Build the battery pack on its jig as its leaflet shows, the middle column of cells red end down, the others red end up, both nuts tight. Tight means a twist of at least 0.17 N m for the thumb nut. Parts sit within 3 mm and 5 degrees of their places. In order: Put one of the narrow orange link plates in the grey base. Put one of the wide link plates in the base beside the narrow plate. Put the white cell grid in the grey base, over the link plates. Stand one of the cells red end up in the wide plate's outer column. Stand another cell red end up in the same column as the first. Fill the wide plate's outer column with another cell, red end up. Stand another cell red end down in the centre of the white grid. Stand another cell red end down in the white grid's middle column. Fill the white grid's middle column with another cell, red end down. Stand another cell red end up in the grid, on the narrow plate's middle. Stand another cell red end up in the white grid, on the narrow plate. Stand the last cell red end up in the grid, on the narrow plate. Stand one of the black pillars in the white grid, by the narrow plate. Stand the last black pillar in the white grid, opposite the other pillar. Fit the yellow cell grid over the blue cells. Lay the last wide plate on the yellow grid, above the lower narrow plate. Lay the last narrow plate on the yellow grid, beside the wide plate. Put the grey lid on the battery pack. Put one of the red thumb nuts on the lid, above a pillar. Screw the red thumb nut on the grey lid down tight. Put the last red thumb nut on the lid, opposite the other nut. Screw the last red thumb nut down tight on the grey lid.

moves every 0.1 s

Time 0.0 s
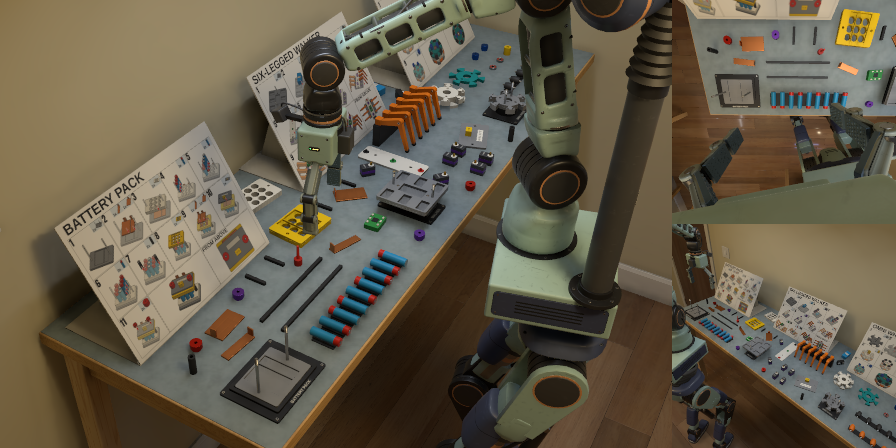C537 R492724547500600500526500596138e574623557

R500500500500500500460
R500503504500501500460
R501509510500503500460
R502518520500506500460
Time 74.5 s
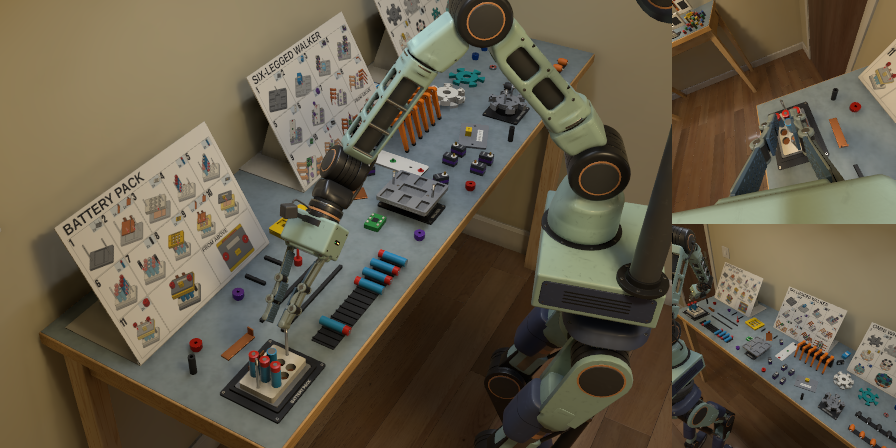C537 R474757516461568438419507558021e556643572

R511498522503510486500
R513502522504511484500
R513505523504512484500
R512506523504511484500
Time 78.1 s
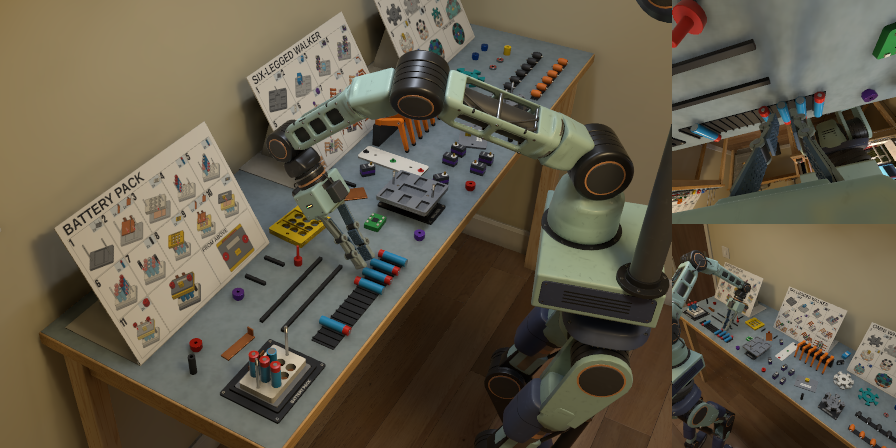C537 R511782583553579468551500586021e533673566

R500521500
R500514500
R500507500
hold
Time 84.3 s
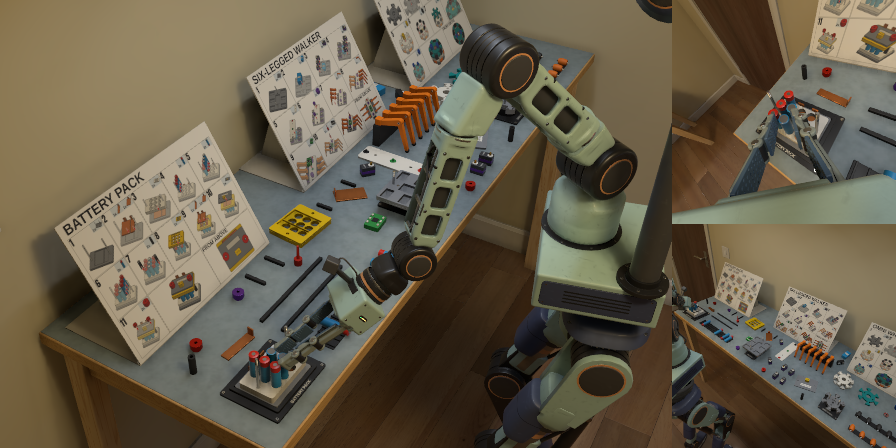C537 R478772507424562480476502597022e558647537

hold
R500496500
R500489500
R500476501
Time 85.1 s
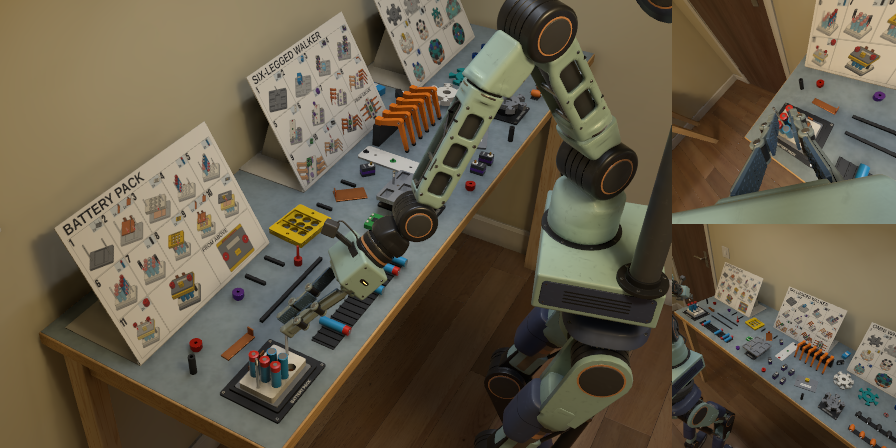C537 R479755510429568481479505598021e572635543

R512497528498506485500
R514506532498507483500
R515509533498507482500
R514510534497507482500
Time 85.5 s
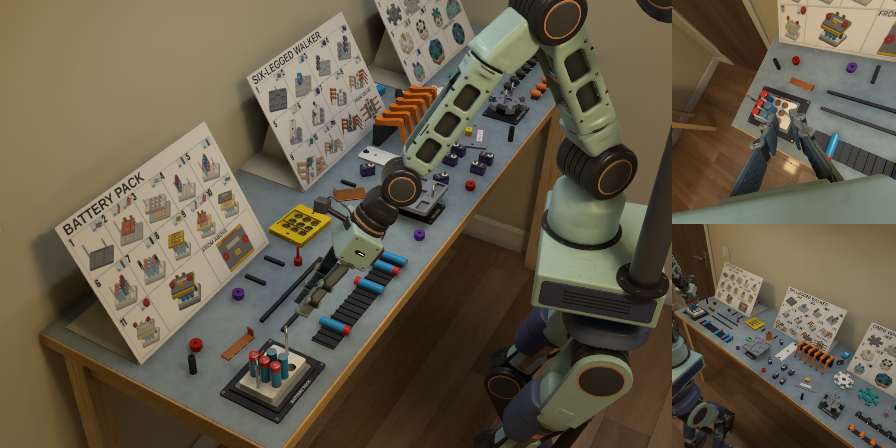C537 R486757524446583485491512599021e576631550

R514510534497507482500
R515510533498506482500
R515509533498507481500
R515509534498507481500
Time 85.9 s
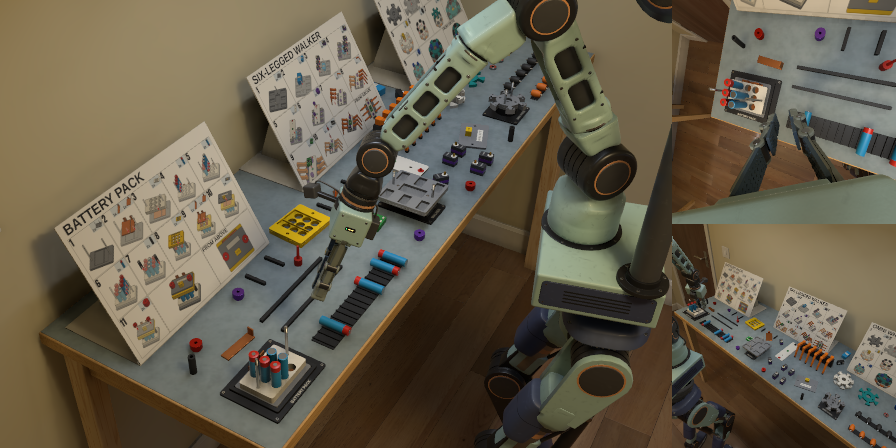C537 R492761539469594486505517598021e575631554

R515510533498507482500
R515510533498507482500
R515509533497507482500
R515509534497507482500
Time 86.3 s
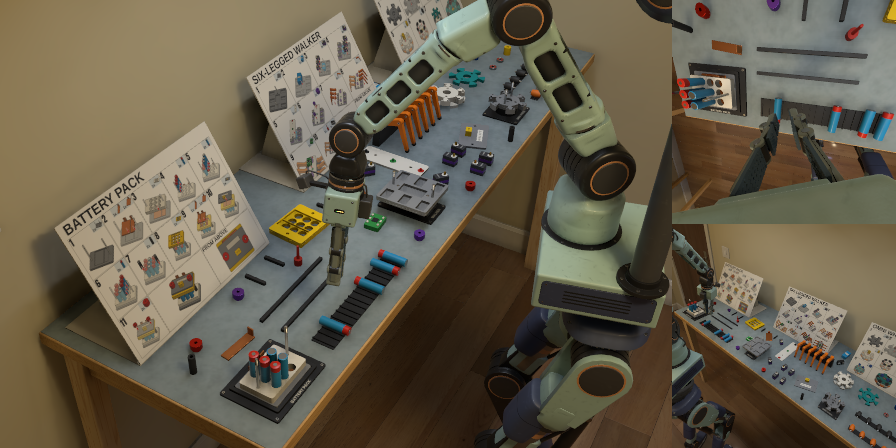C537 R499765553494598483520517596021e567634558

R515509533498507482500
R515509533498507481500
R515509533498507482500e472521509
R515510534498506482500
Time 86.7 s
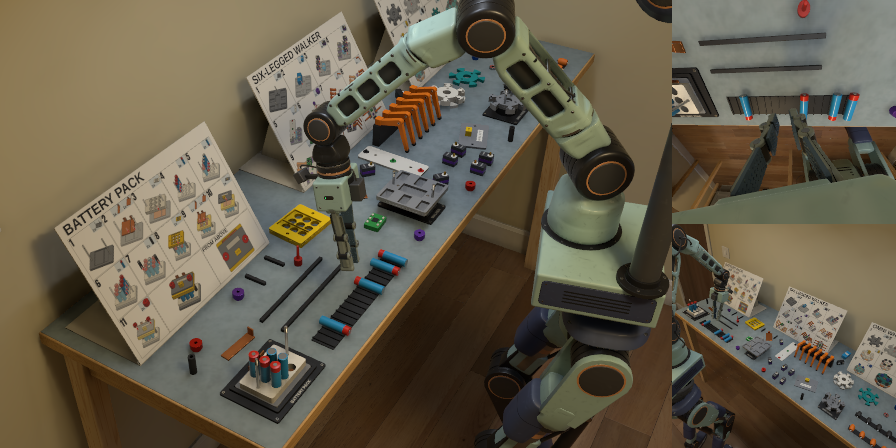C537 R505769568519596479534513593021e557642563

R515509532497506482500
R515509533497507482500
R515509533498507482500
R514510530498506483500
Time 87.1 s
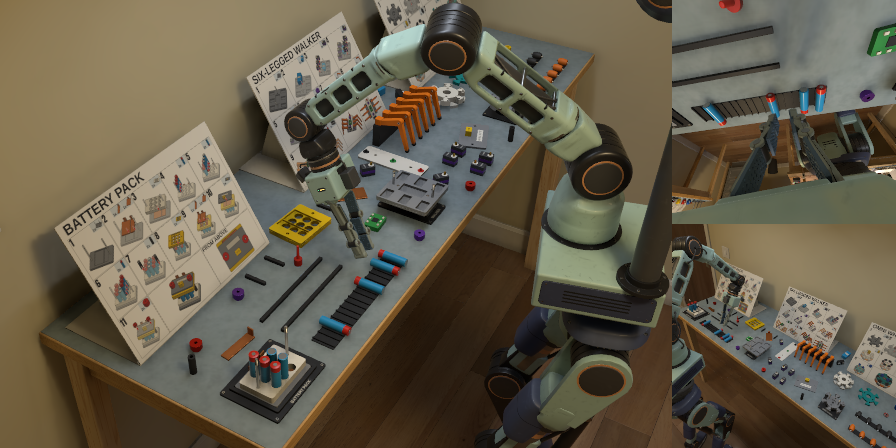C537 R512772582542587473546506589021e545654570

R512512527498506485500
R510512521499504489500
R507510513500503493500
R503507506500501496500
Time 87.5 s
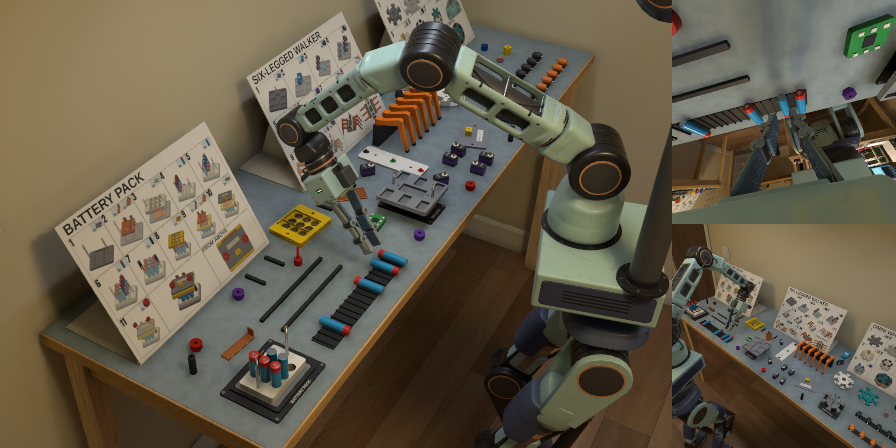C537 R515777590553579468552500586021e538665577

hold
R500501500500500500500
hold
hold
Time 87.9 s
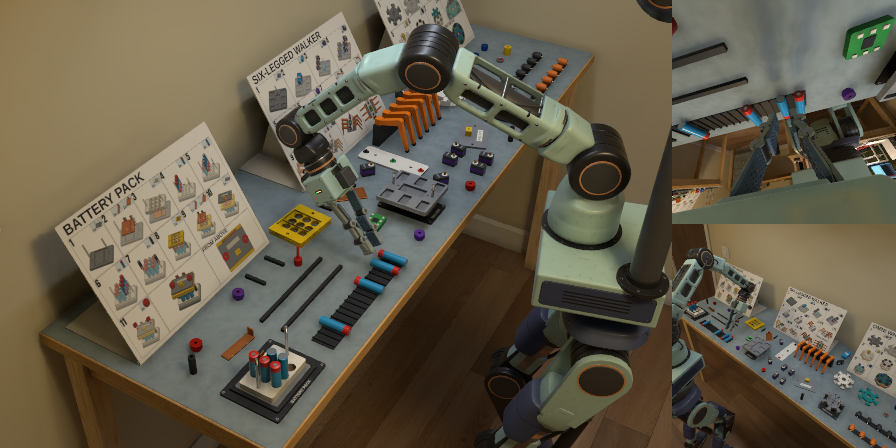C537 R515777590553579468552500586021e537666578

R500506500
R500512500
R500519500
R500522500
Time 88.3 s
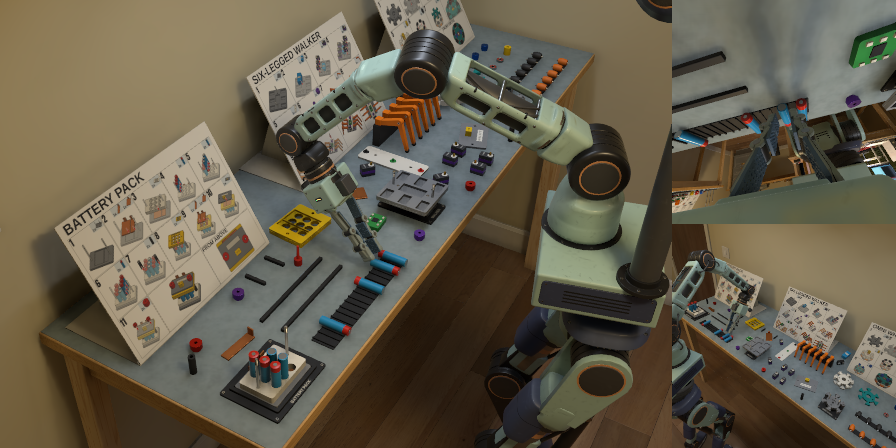C537 R516783590553578468551500586021e535669578

R500518500
R499511500
R500505500
hold
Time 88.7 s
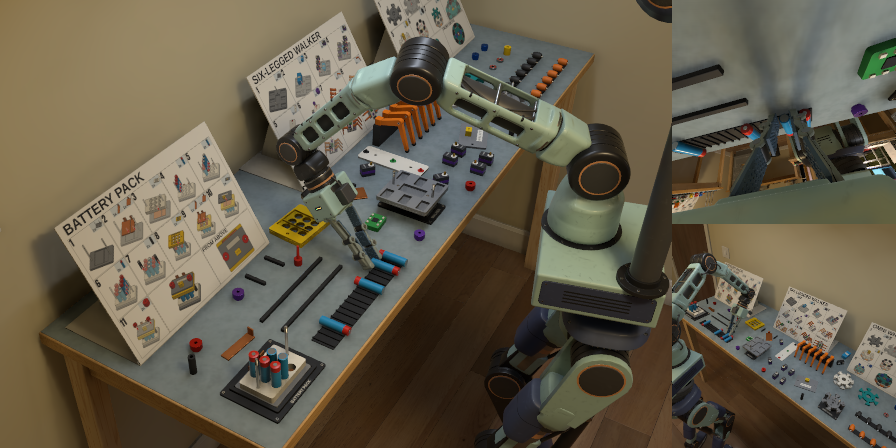C537 R515788590553579468551500586021e534673579

hold
R500500500500500500479
hold
hold
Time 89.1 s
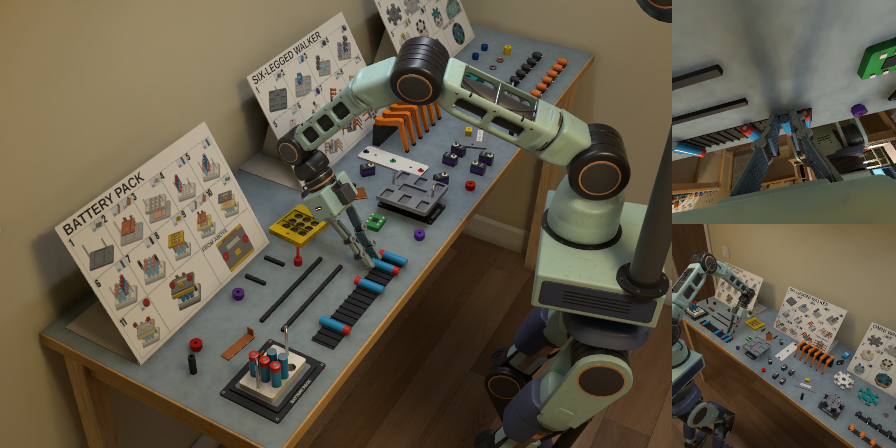C537 R515788590553579468551500586018e534673579

hold
hold
hold
R500490500
R500478500
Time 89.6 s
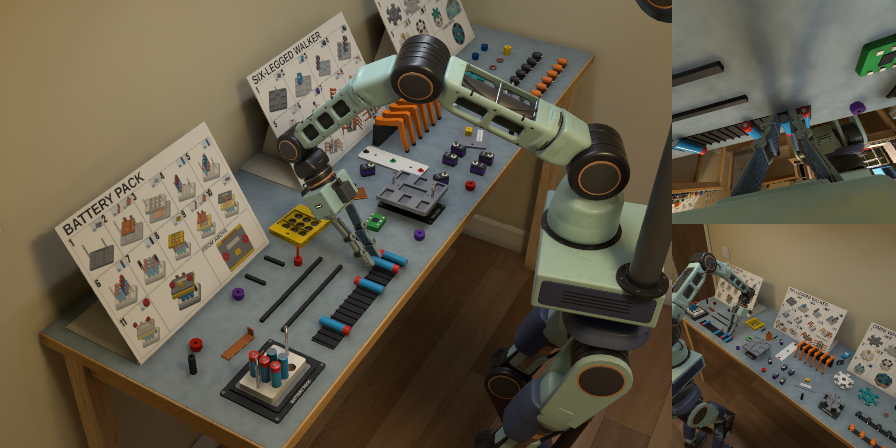C537 R515785590553579468551500586017e534672579

R499467498499499501500e510480493
R497463495498497503500
R494469490496494505500
R491477487494491507500
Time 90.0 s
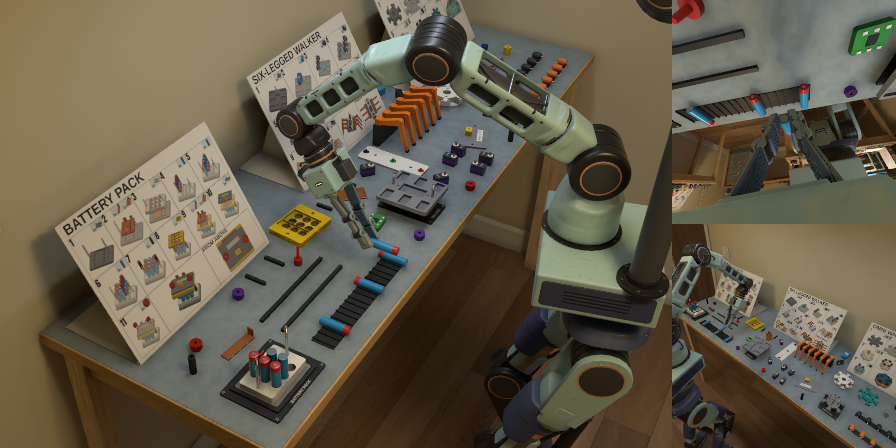C537 R513771587550581468546507589017e540662576

R488486484493489509500
R486491481492487511500
R486493480491486511500
R486492481491487511500
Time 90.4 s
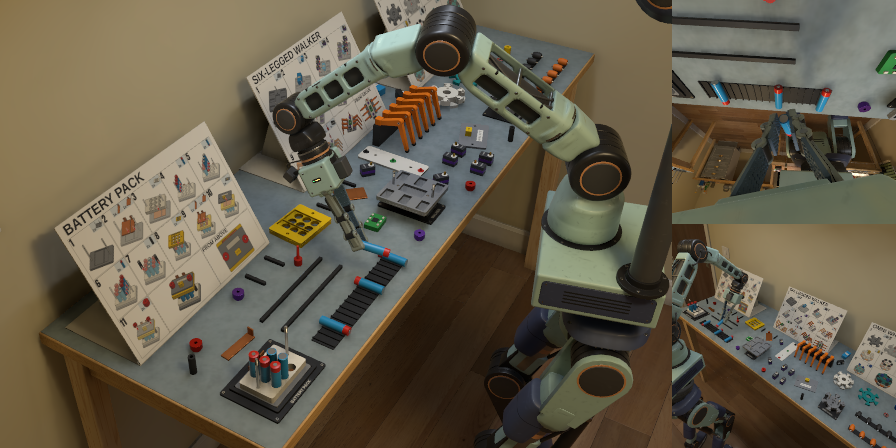C537 R508767579543584467525524594017e543657575

R486492481491487512500
R487492481491487512500
R487492481491487512500
R486492481491488511500
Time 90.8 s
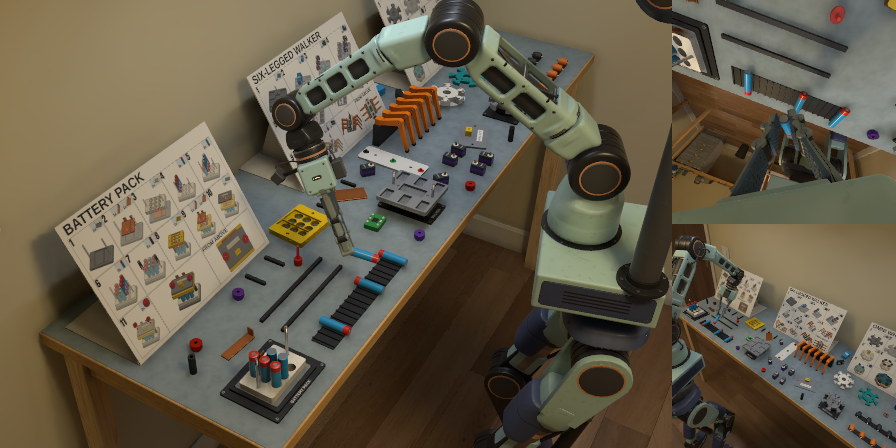C537 R502763570534587464501539592017e546653575

R486492480491487511500
R486493480492487512500
R487492481492487512500
R487492481491487511500
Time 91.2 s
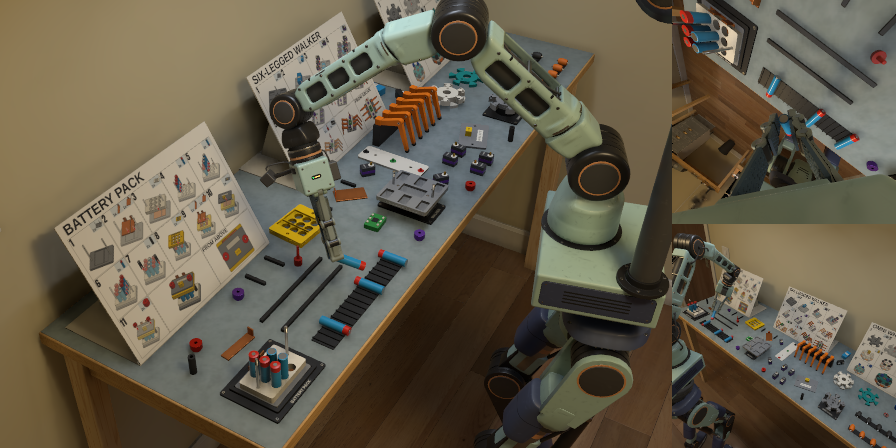C537 R496760562527587459475548584017e549650576

R486492481491487511500
R487493480491487512500
R487492480491487512500
R487492481492488512500
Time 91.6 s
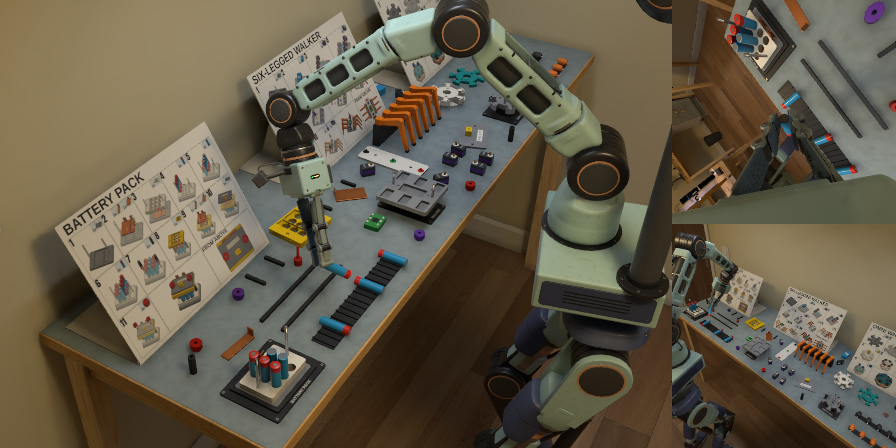C537 R490757553521585452451551570017e549650578

R486492481492487512500
R486492480491487511500
R486492480491487511500
R487492480491487512500
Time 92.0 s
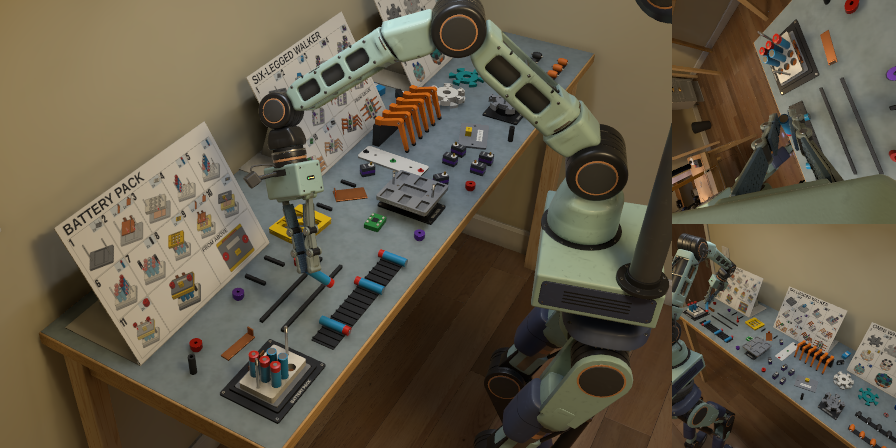C537 R484753544517582445429549551017e548651579

R487491480491487512500e496504501
R487492481492488511500
R486492480492487512500
R487493481491487512500
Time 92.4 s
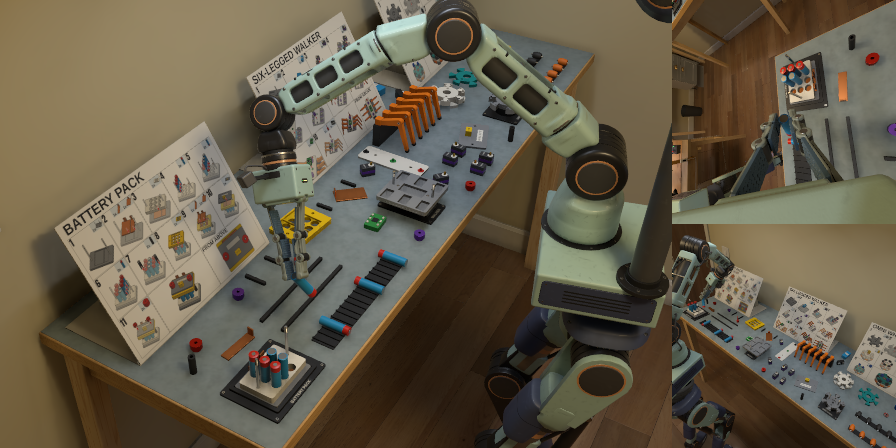C537 R478750536514577438413540530017e546653580

R486492481491487512500
R487492481491487511500
R487493480491487511500
R487496480491487512500
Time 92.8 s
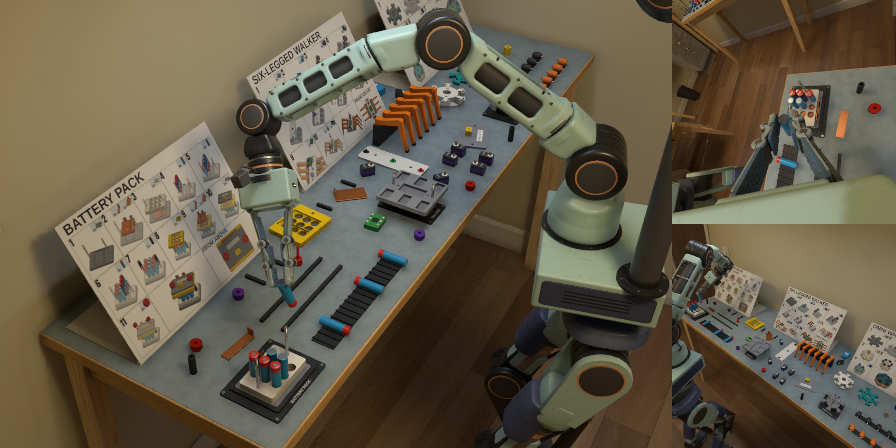C537 R472746527515571431404527507017e542659582

R487498480491487512500
R487499480491488512500
R487503481492488511500
R488507482492488511500
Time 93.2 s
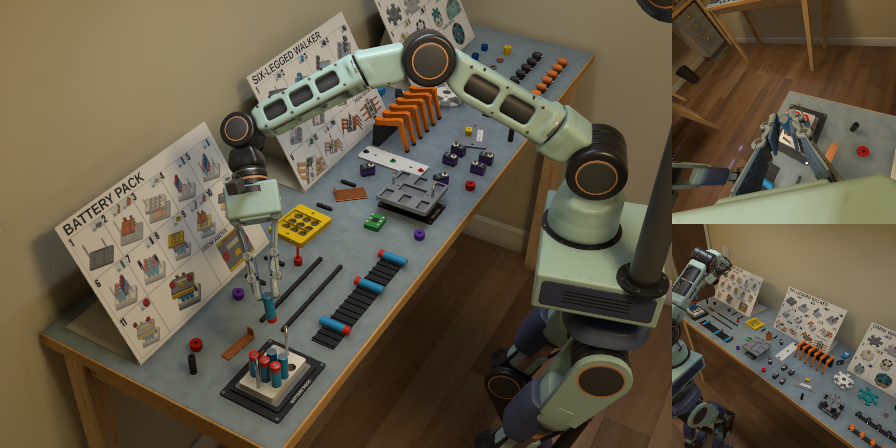C537 R467747519517565426402509485017e537668582

R490516485493490509500
R492524489495493507500
R495533494497497504500
R498538498499499502500
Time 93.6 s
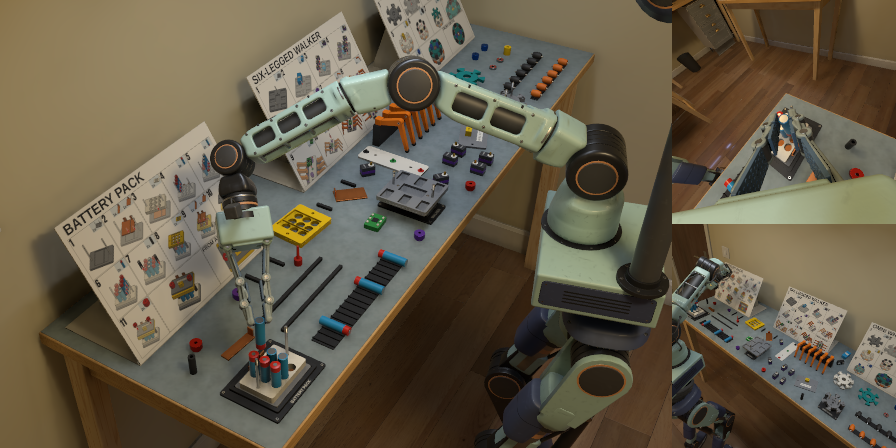C537 R464759515519561423403500476017e531680581

R500532500
R500522500
R501511500
hold
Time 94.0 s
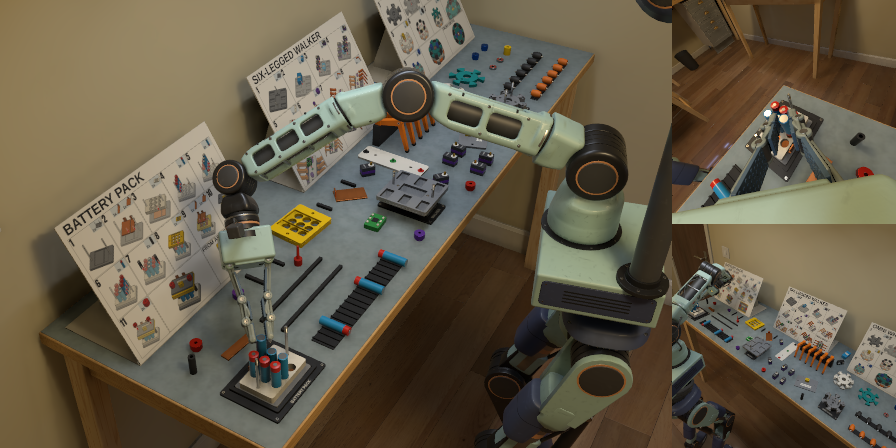C537 R464767514519561423403499476017e529686581

hold
hold
hold
R499501500501500499500
R499503500
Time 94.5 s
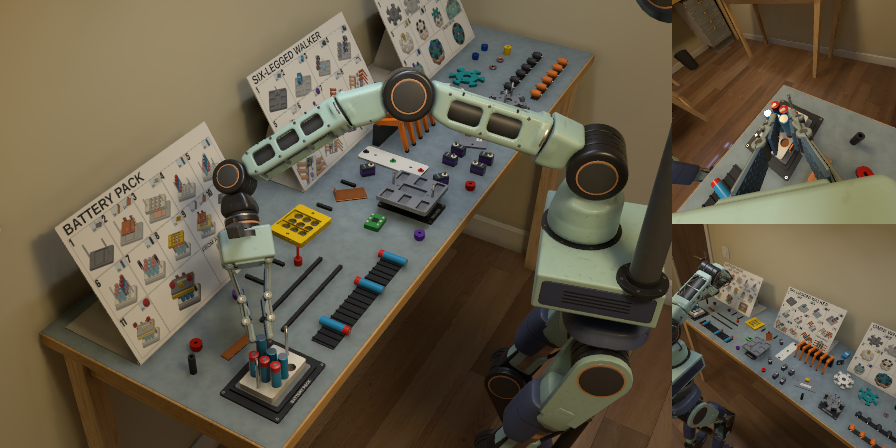C537 R464767515519562424403500476017e529686581

R500505500501500499500
R500507500
R500509500
R500509499
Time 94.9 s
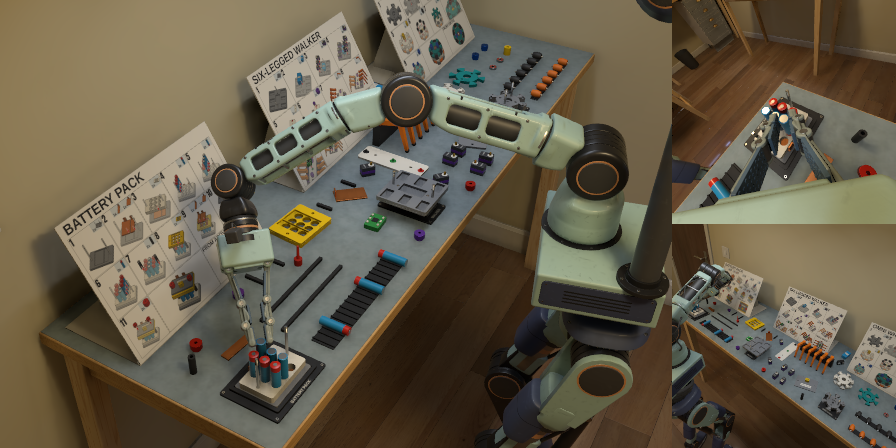C537 R464770515519562424403501476017e528688580

R500507500
R500505500
hold
R500501500501500500500
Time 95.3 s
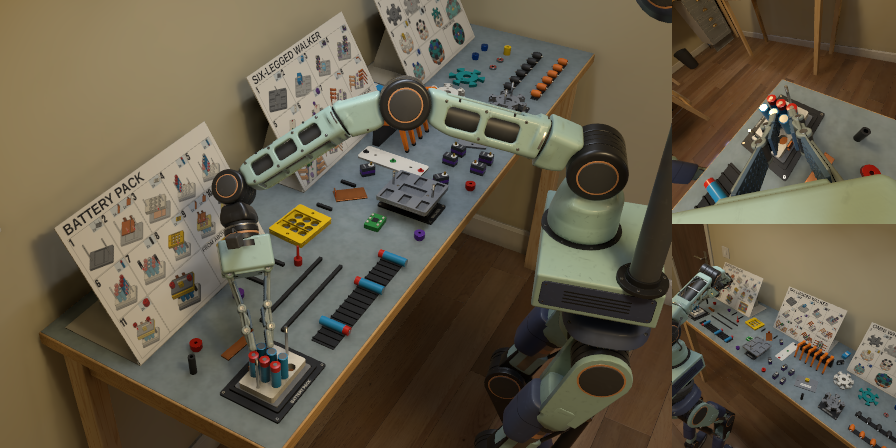C537 R464772515519562424403501476017e528689580

R500500500
hold
R500500500500500500510
R500500500500500500504
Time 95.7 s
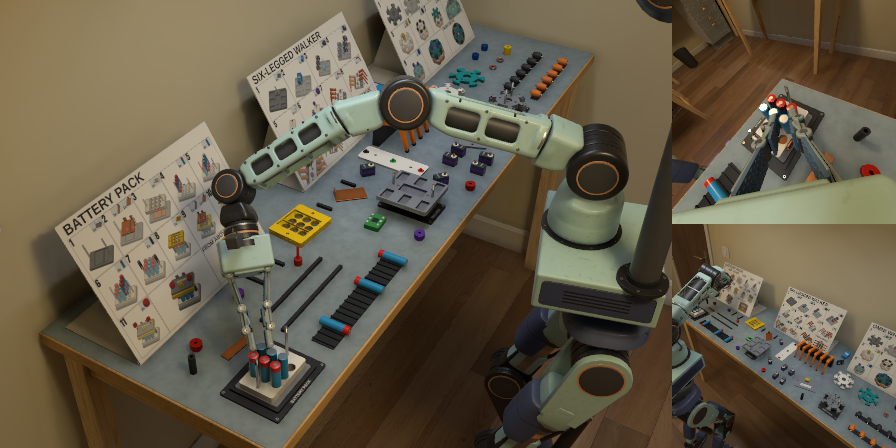C537 R464772515519563425403501476018e528689580

hold
hold
R500499500
R500492500
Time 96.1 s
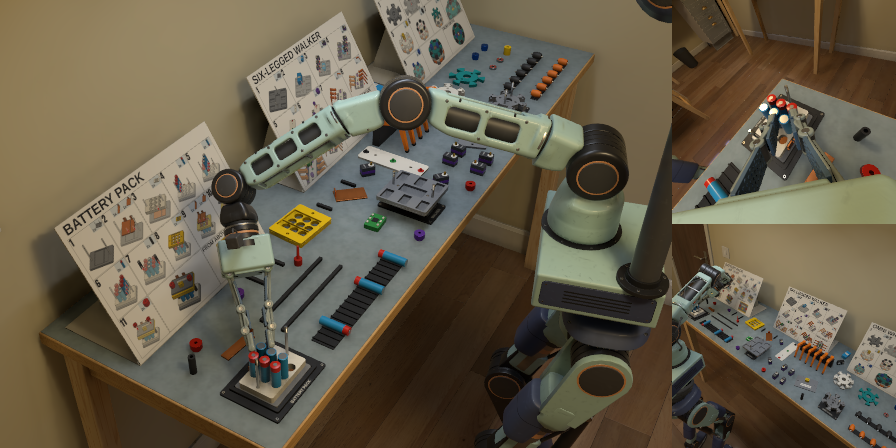C537 R464772515519563425403501476021e528689580

R500483500
R500469501
R501460502500501499500
R504464506502504497500
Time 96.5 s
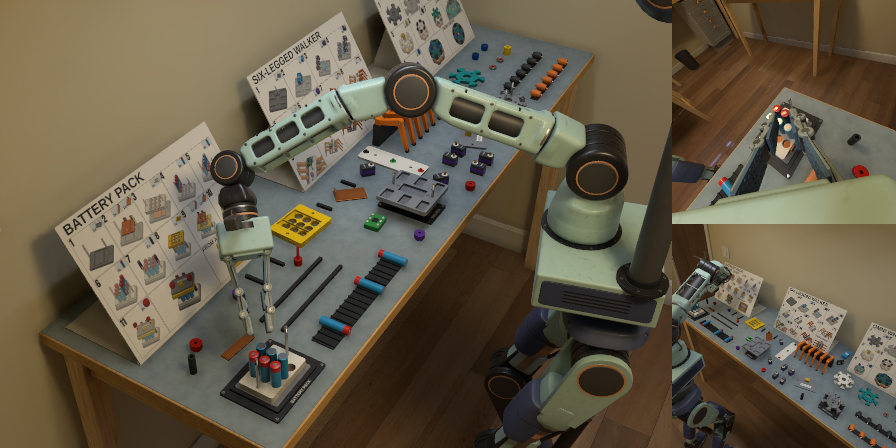C537 R464760515519563425403501477021e531681581

R507475510504506494500e512472500
R511489516506509491500e512475500
R513500519507512490500
R514505522508513489500
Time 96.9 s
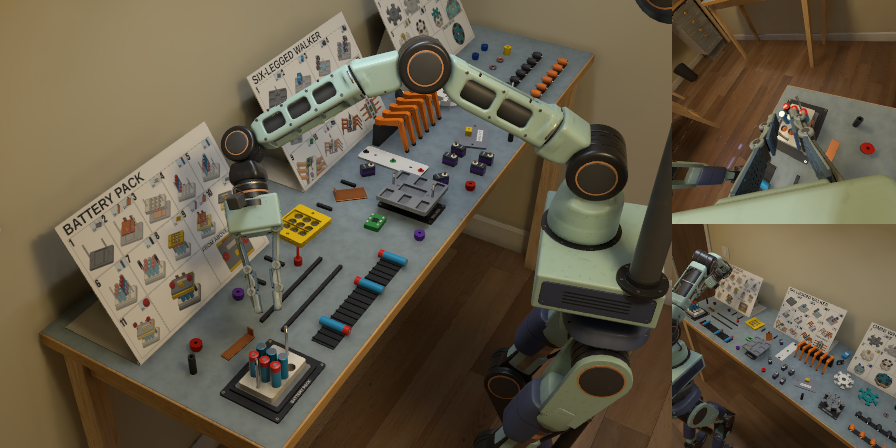C537 R468754521516567428401514491021e536669582

R514506522509513488500
R514506521509513488500
R514506521508512488500
R515506522508513488500
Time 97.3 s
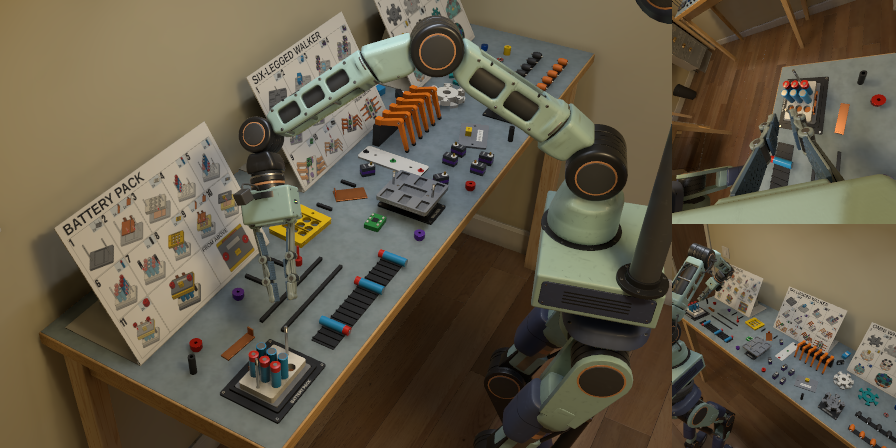C537 R475757531515573433406531513021e541662582

R514506521509513489500
R515506522509513489500
R515506522509512488500
R514506522509512488500
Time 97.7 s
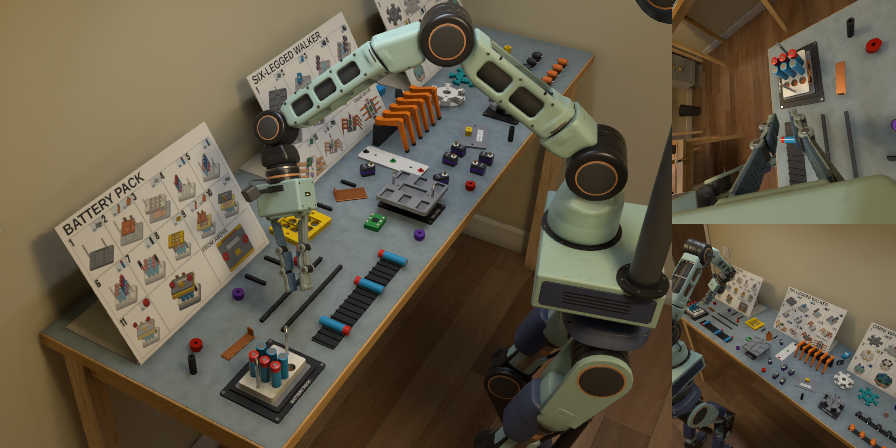C537 R481759540515579440417543536021e544656582

R514506521509513488500
R515505521509513488500
R515505521508513489500
R514506521508513489500
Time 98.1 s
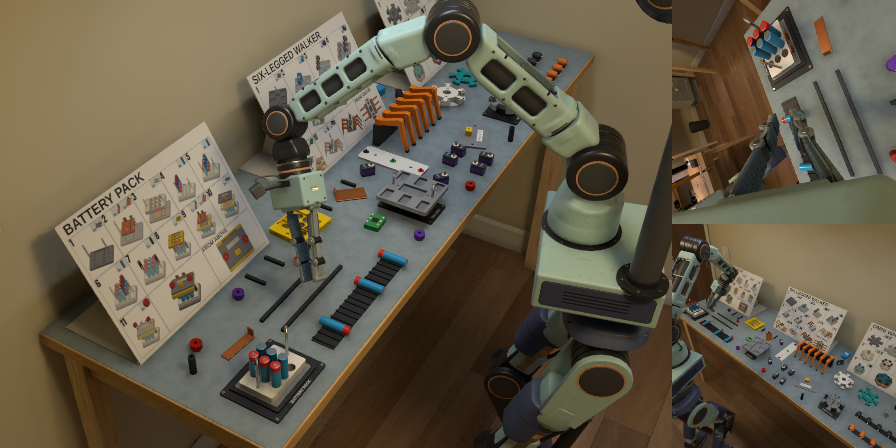C537 R487762550518583447435550557021e547653580

R514506522509513488500
R515506522509512488500
R515506522508513489500
R515506522508513489500
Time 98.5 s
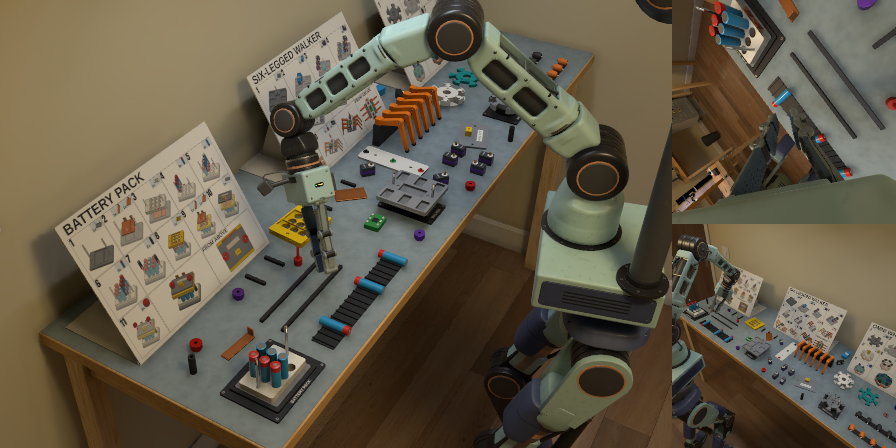C537 R494765559522586454457551574021e548652579

R515506521509513488500
R514506520509513488500e496502493
R514506521509513488500e496503494
R515505522508513488500e496504497
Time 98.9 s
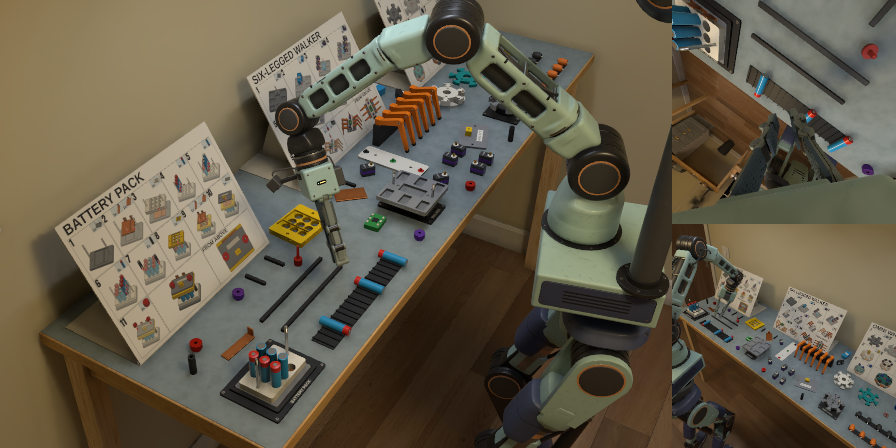C537 R500767568529587460482546587021e547653577

R515505522508512489500
R515506522509513489500
R515506521509513488500
R514505521509513488500
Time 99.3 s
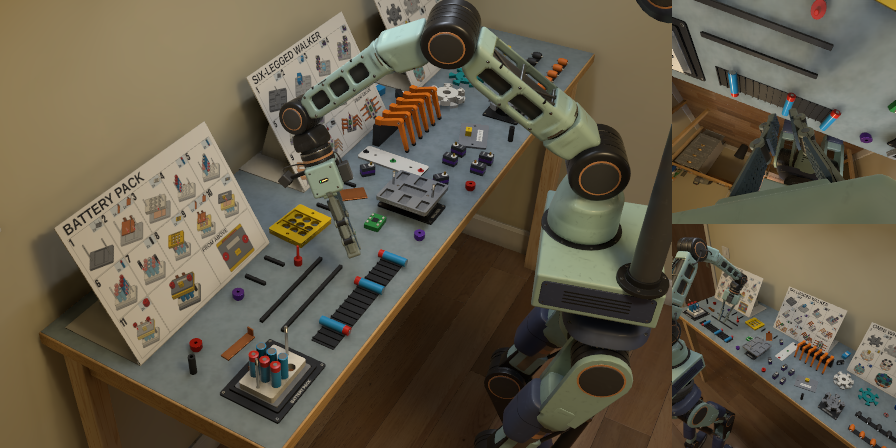C537 R507769578537586465507535593021e545655577

R514506521509513488500
R515506521508513489500
R515506521508513489500
R515505522509513488500
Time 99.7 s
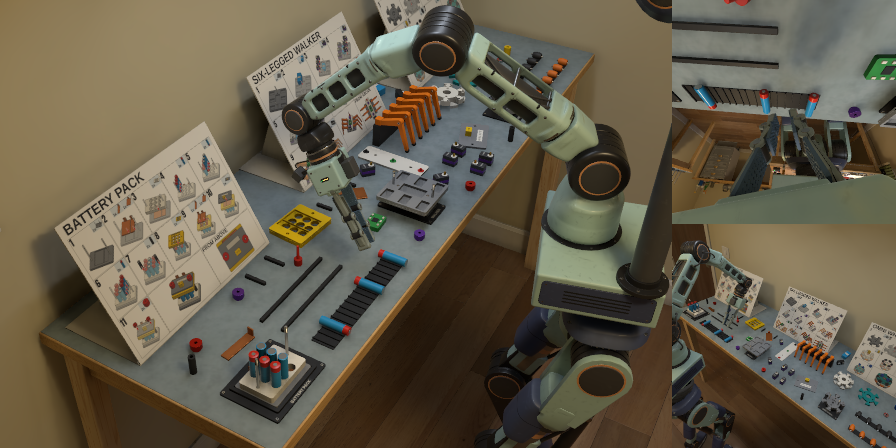C537 R513772587544583467531520593021e542658578

R514505521509512489500
R513508519507511490500
R511510516506510491500
R508510511505507494500
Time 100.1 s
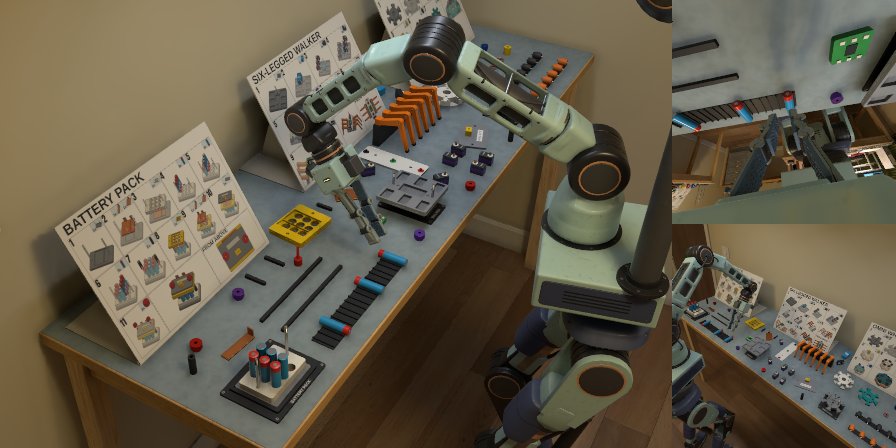C537 R518775596552579468549504587021e539664580

R505508506503503497500
R502504502501501499500
hold
hold
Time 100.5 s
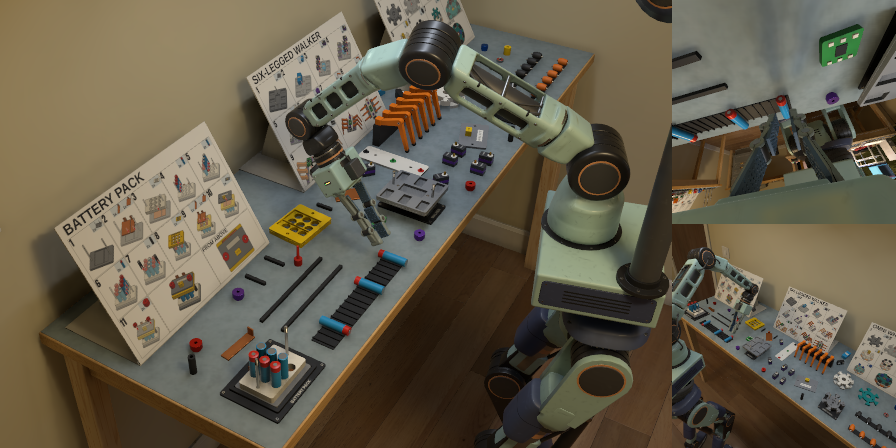C537 R520777597553579468552500586021e538666580

R500500500
R500501500
R500506500
R500512500
R500519501
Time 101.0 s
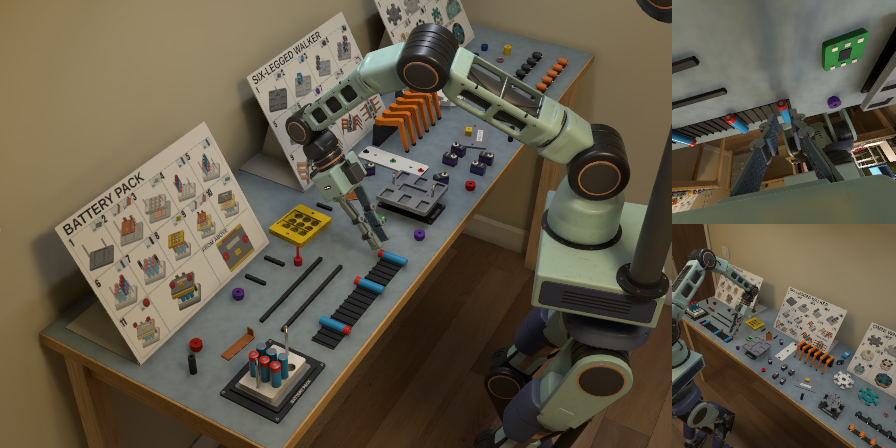C537 R520781597553579468551500586021e537667580

R500522501
R500518500
R500511499
hold
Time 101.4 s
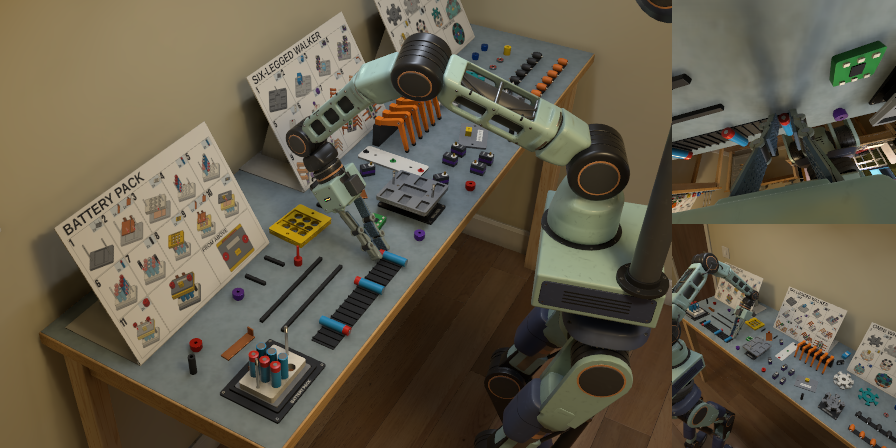C537 R520788597553579468551500586021e535672582

R500501500
R500500500500501500479
hold
R499500500500500500500
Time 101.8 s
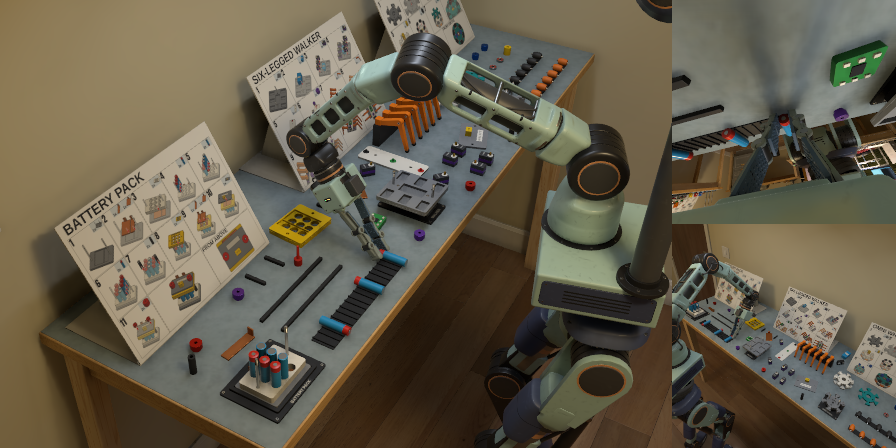C537 R520788597553579468552500585018e534672582

hold
R500500500
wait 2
R500492500
R500484499e505489494
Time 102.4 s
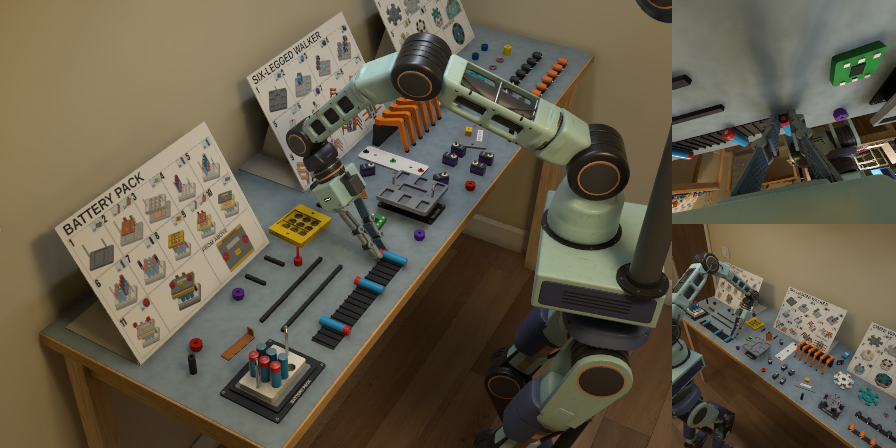C537 R520787597553579468552500585017e535672582

R498475496500498503500e509480490
R495471490499496505500
R491474484497493509500
R488481479496490512500
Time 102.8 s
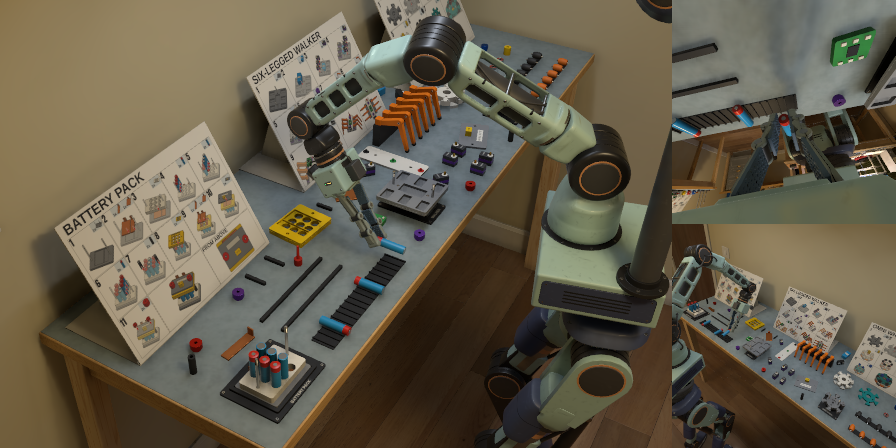C537 R518776593548582469547506588017e540661577

R486486476496489514500
R485488475496489515500
R485489474496489515500
R485489474496489515500
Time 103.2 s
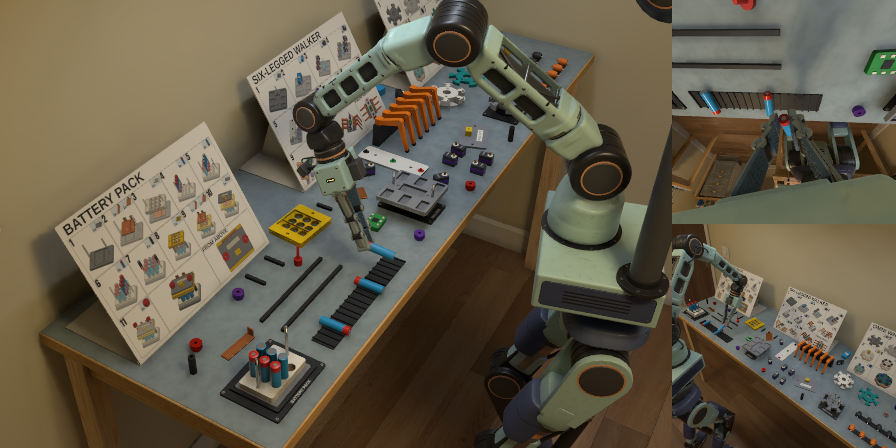C537 R511770583534590471528519594017e548650573

R484489474496489515500
R485489475496489515500
R485489474496489516500
R485489474496489516500
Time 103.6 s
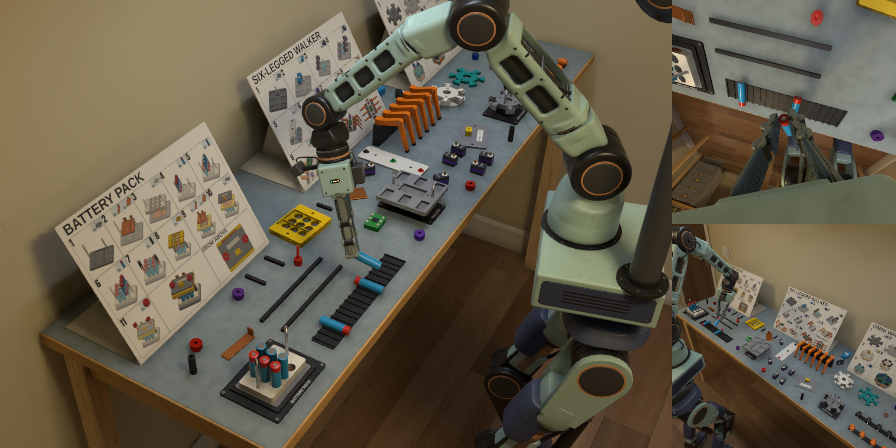C537 R505766571517594470506529596017e556642571

R486488474496489515500
R485488474495489515500
R485488474495489515500
R485489475496489516500
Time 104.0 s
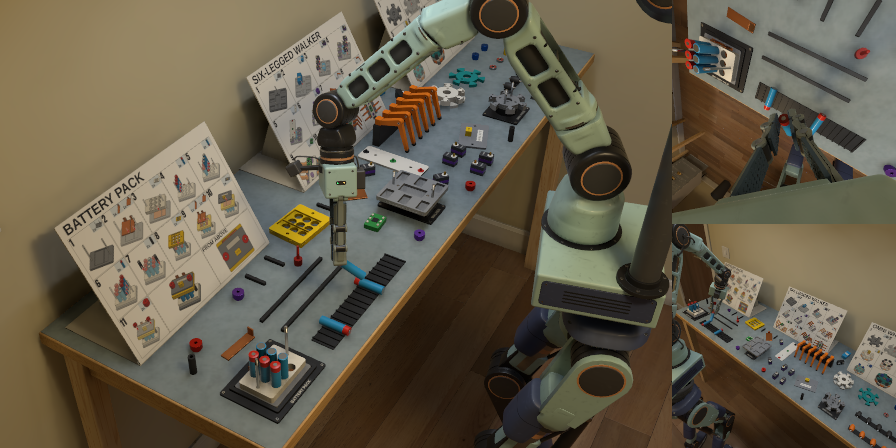C537 R498761560500594466483534593017e563637571

R485489474496489516500
R485488474496489515500
R485488474496489515500
R486488474496489516500e508495502
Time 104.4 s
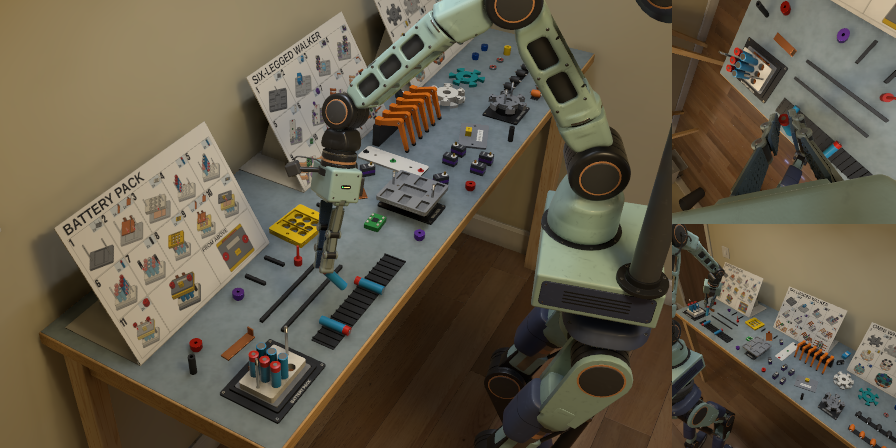C537 R492756548485590460460532586017e568634572

R486489474496489516500e506497503
R485489473496489516500e503499505
R485488474495489515500
R486488475495488515500
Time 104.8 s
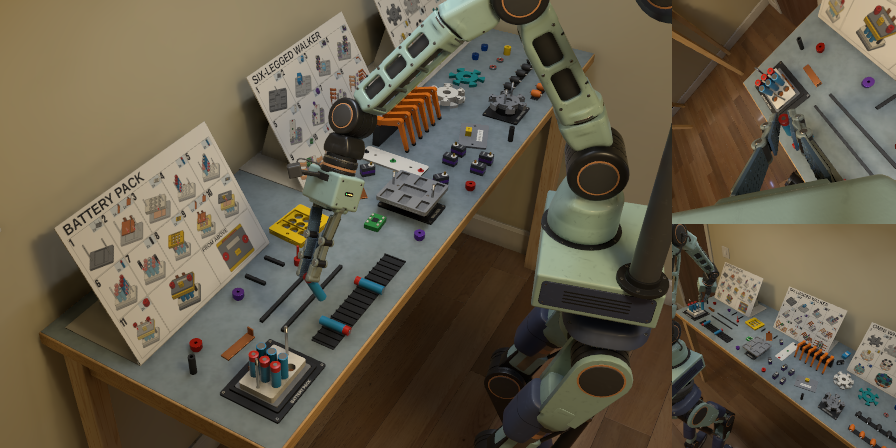C537 R485751537472583451440525576017e570633573

R486489474496488516500
R485489474496489516500
R486490474496489515500
R486492474496489515500
